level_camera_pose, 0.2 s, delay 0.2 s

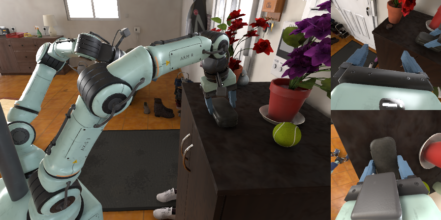R 189 308 590, 29 93 23, 95 -31 6, 64. L -61 229 715, 75 47 46, 48 10 -87, 94. Camera 347, 0 48 88, 100 -1 0
R547577398529593523595469506064 L485557429575547546548510413094

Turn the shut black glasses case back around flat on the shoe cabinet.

R547577397513593534579469553056
